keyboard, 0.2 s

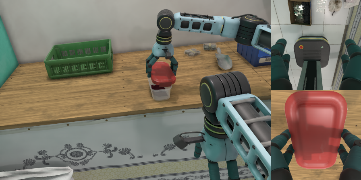R 67 477 908, -11 99 5, -98 -10 -15, 91, tips 19 -53 131, 19 54 132, -19 54 132, -19 -53 132. L 137 461 361, 0 100 0, -7 0 100, 112, tips 19 66 131, 19 -66 131, -19 -66 131, -19 66 131. Camera 581, -5 52 85, 100 9 0

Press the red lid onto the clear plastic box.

R> f1 x15
